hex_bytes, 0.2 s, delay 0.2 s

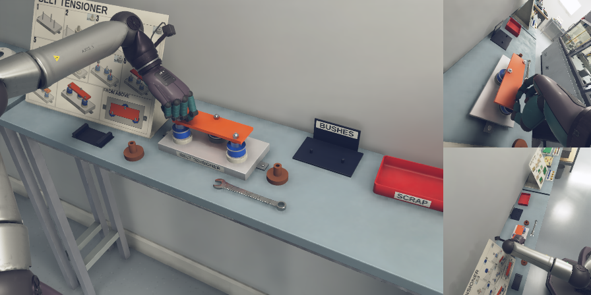R -136 682 926, 0 100 0, 79 0 -62, 2, tips 16 34 106, 19 58 108, 7 45 63, -10 43 56, -22 42 51. Base. Camera 1641, -4 64 77, 100 6 0

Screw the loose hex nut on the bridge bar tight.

80380D7FB8057FE3CAE5E8008008007FD8217F78007F38448027FB82A7FF7F2823800800800
